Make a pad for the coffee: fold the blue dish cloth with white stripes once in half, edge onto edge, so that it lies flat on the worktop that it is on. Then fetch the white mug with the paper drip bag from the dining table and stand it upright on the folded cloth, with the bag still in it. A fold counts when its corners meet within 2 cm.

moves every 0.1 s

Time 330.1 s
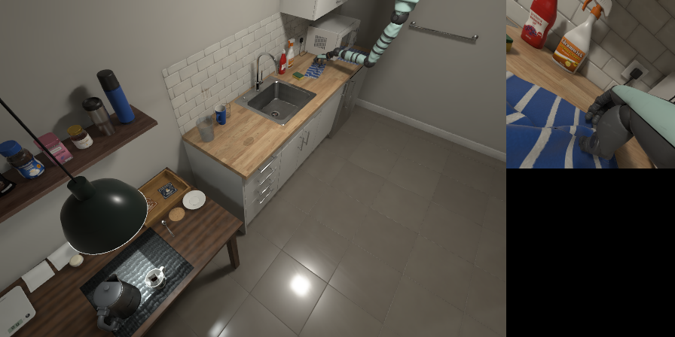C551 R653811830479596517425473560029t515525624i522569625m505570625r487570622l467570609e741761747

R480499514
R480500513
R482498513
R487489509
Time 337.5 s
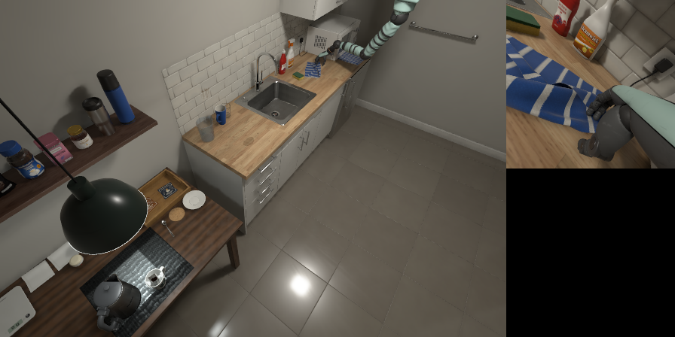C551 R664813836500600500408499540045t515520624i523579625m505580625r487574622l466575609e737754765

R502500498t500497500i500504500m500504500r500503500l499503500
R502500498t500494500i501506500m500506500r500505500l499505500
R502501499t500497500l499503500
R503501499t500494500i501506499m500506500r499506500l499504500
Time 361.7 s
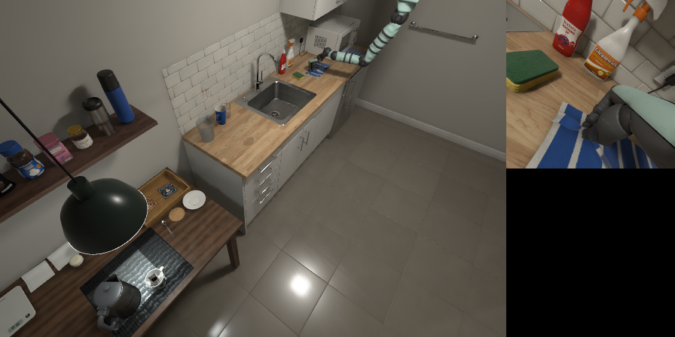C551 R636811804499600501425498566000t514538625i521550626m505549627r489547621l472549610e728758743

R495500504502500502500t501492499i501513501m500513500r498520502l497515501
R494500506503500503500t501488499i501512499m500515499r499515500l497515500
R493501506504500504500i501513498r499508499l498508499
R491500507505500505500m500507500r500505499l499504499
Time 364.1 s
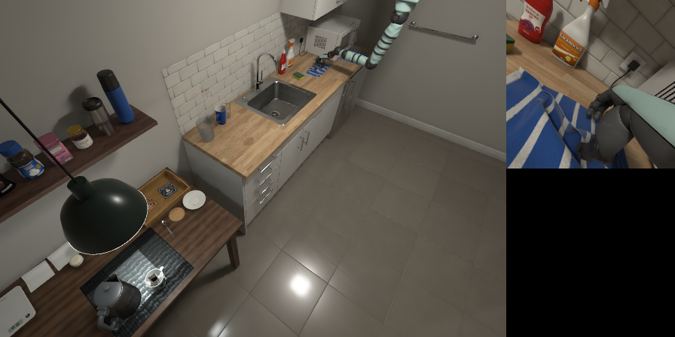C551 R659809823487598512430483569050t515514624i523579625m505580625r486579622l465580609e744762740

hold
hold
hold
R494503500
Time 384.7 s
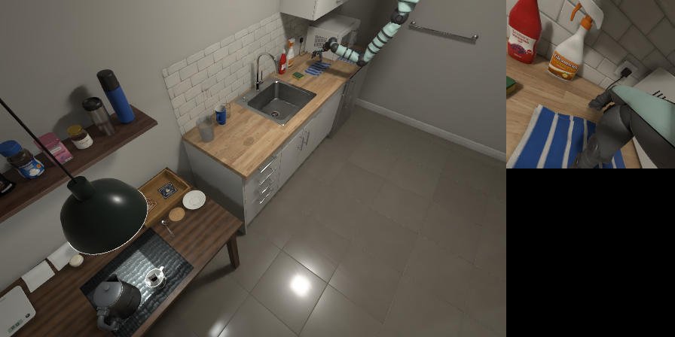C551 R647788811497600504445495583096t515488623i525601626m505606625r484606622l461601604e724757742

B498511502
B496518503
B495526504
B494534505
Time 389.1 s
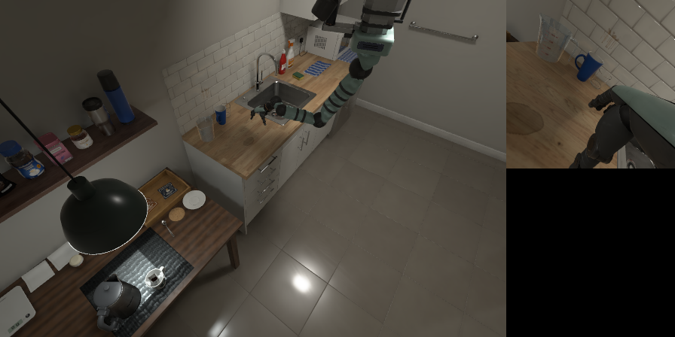C551 R505788589496600503420495560096t515488623i525601626m505606625r484606622l461601604e598757547

B526561521
B525558521
B523555520
B521552518
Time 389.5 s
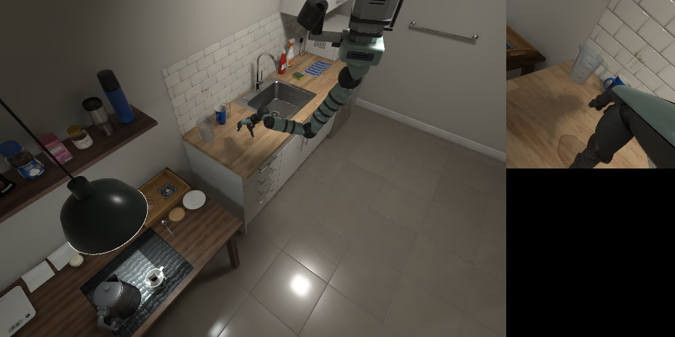C551 R481788554495600503416495554096t515488623i525601626m505606625r484606622l461601604e579757523

B520548517
B518543515
B516537513
B514531511
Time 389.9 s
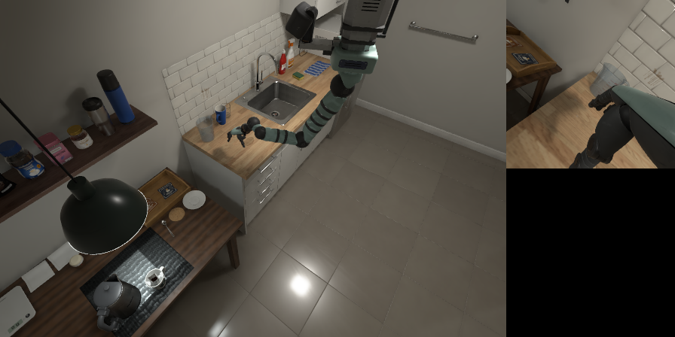C551 R467788531495600503414495550096t515488623i525601626m505606625r484606622l461601604e566757504

B511525510
B508519507
B505513505
B503507502
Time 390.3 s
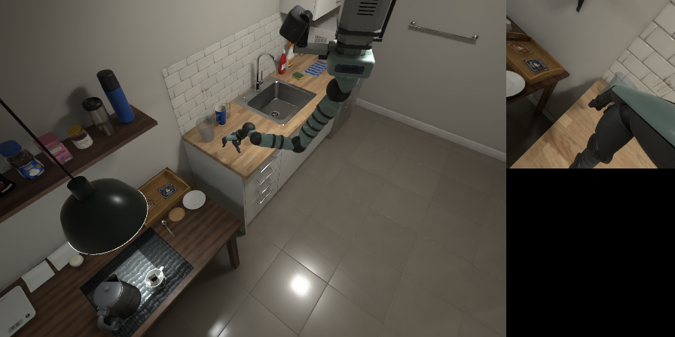C551 R461788520495600503412495548096t515488623i525601626m505606625r484606622l461601604e561757495

B502503501
B504505502
B508511505
B513517507
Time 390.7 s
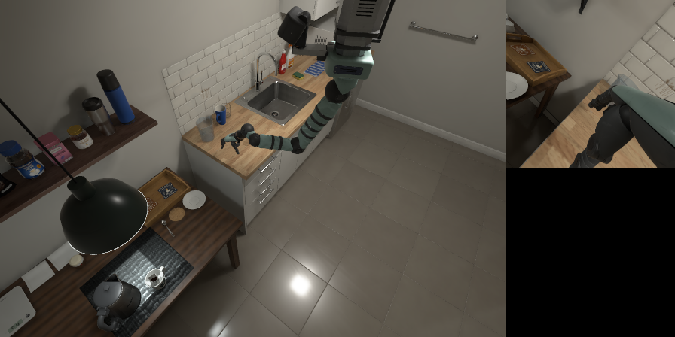C551 R458788516495600503412495547096t515488623i525601626m505606625r484606622l461601604e558757492

B517522509
B521527512
B524532514
B527537515
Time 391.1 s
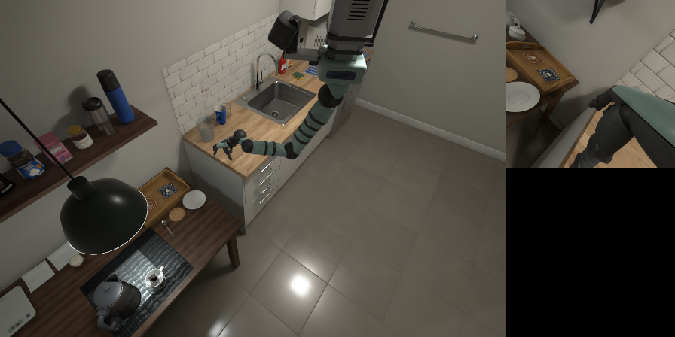C551 R447788501495600502410495544096t515488623i525601626m505606625r484606622l461601604e548757481

B530541517
B533545519
B535547520
B537550521
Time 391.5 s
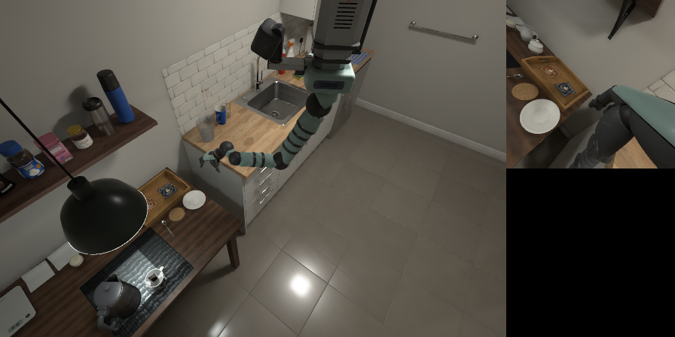C551 R431788479495600502408495539096t515488623i525601626m505606625r484606622l461601604e531757461

B539553522
B540555523
B541556524
B541556524
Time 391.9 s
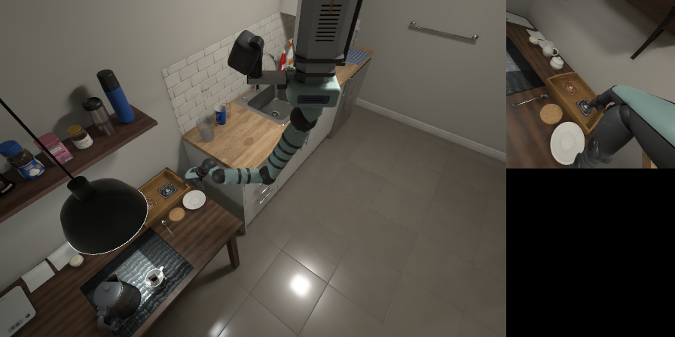C551 R409788443495600502405495532096t515488623i525601626m505606625r484606622l461601604e512757436

B541556524
B541556524
B541555523
B540554522
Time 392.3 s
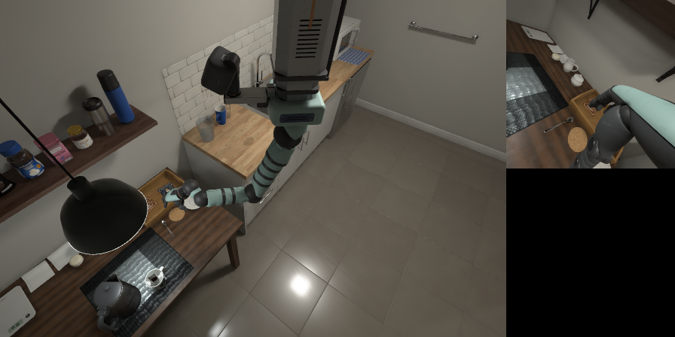C551 R391788407495600501403495525096t515488623i525601626m505606625r484606622l461601604e494757408

B538552522
B536549521
B534546519
B531542518
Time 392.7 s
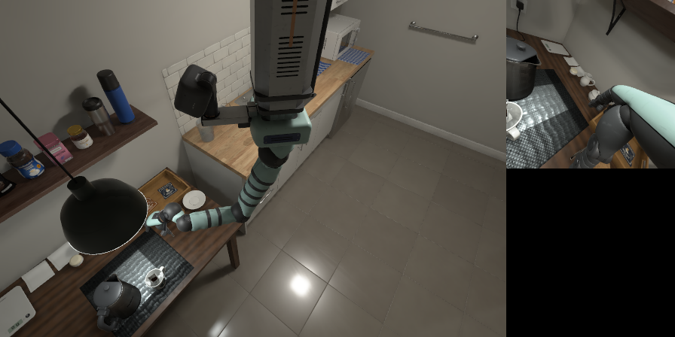C551 R377788375495600501402495519096t515488623i525601626m505606625r484606622l461601604e480757382

B528538517
B525534514
B522530512
B519525511
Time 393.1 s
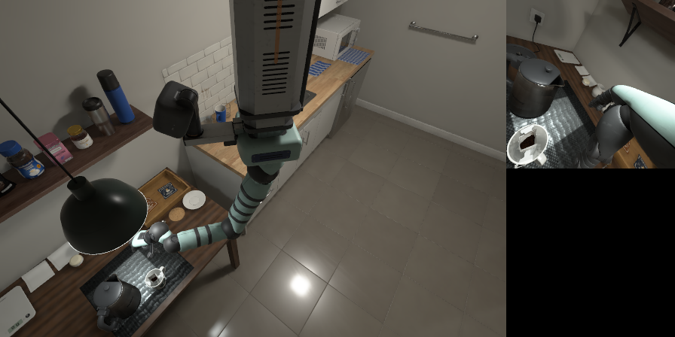C551 R370788354495600501401495515096t515488623i525601626m505606625r484606622l461601604e471757364

B515519509
B511514506
B506509503
hold
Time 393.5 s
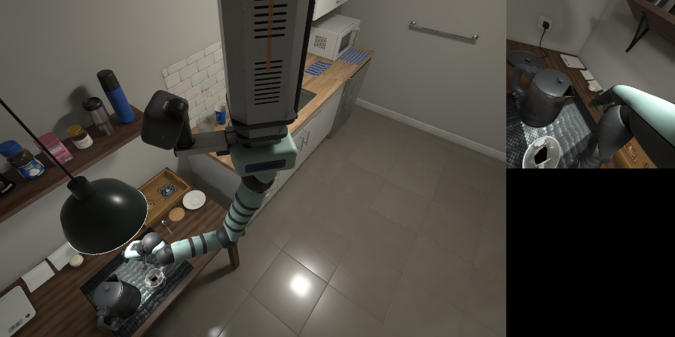C551 R366788341495600501401495512096t515488623i525601626m505606625r484606622l461601604e468757356

hold
hold
hold
hold
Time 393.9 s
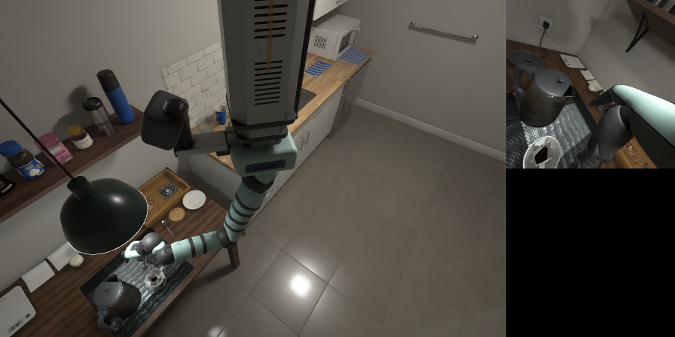C551 R366788342495600501401495512096t515488623i525601626m505606625r484606622l461601604e468757356

R501505499500503499500
R502511497499507499500
R502518494499511498500
R504524494499514497500
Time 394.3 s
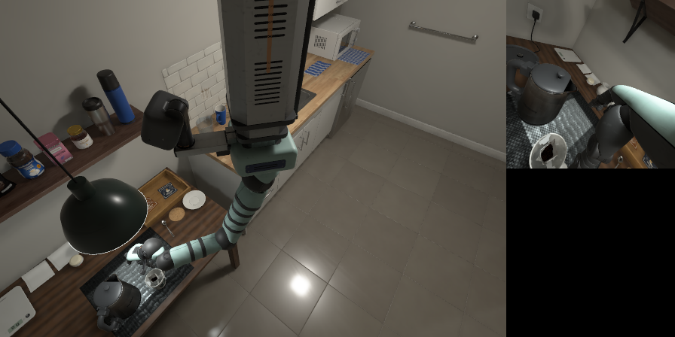C551 R367793340497600500403497522096t515488623i525601626m505606625r484606622l461601604e467756354

R504526493499515497500
R505528493499516497500
R503528493499516498500
R504528494499515498500
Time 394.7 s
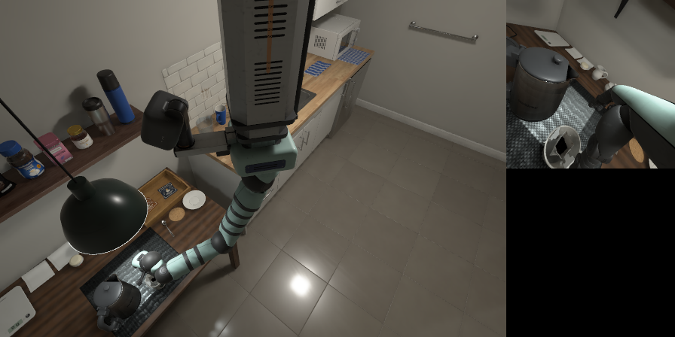C551 R369807337501600498412502548096t515488623i525601626m505606625r484606622l461601604e464754349

R504531495499513497500
R502533495499511498500
R501528497500509499500
R502521498500506499500
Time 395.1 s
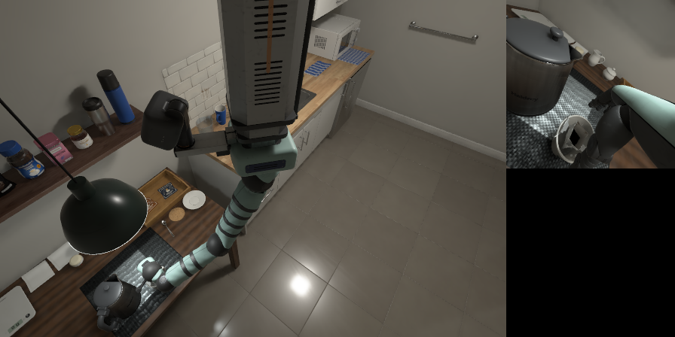C551 R370820335504600497421505561096t515488623i525601626m505606625r484606622l461601604e461751345

R501511499
hold
R500500500500500500500
hold
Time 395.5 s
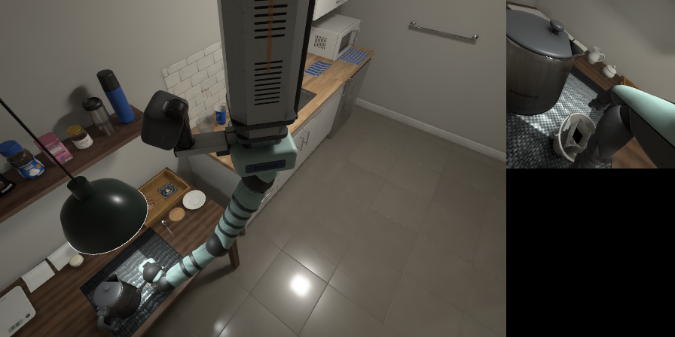C551 R370822335504600497422505562096t515488623i525601626m505606625r484606622l461601604e460751345

R500501500
R500508500
R500516500
R500520500
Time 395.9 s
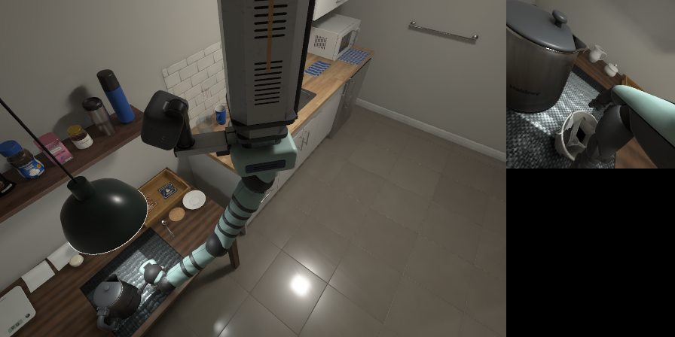C551 R370827335504600497422505562096t515488623i525601626m505606625r484606622l461601604e460751345

R500522500
R500520500
R500517500
R500510500
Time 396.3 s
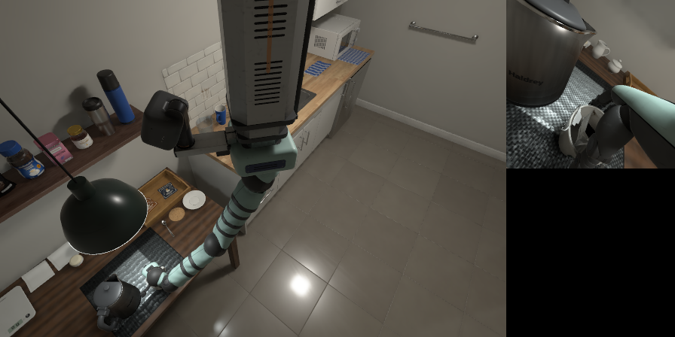C551 R370834335504600497422505562096t515488623i525601626m505606625r484606622l461601604e458750344

Ri500505499
R500500500i501506498
Rt500504501i500501500m500498500r500498500l500498501
Ri499494501m500495500r500495500l501496502
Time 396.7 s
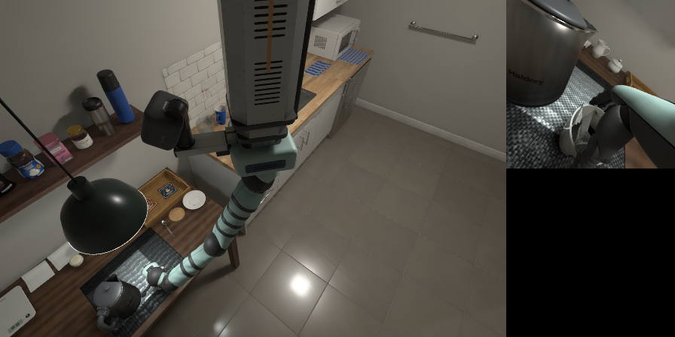C551 R370835335504600497422505562096t515489623i526605625m505605625r484605622l461599605e458749344

Ri499489501m500492500r501492500l501493503
Ri499489500m500490500r501490500l502493503
Ri499490500m500489500r501490500l501495502
Ri500495500m500489500r501489500l501495501
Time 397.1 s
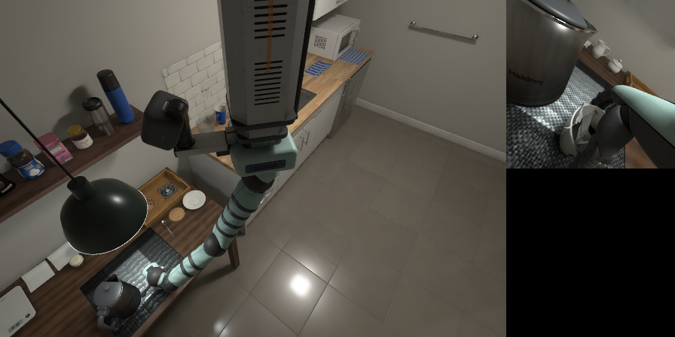C551 R370835335504600497422505562086t515491624i525591625m505594625r485593622l463589609e458749344

Ri500499500m500495500r500496500l501496501
Rt500515503i500495500m500499500r500496500l500499500
Rt501529503i499489500m500497499
Rt501538502i499483500m500492500
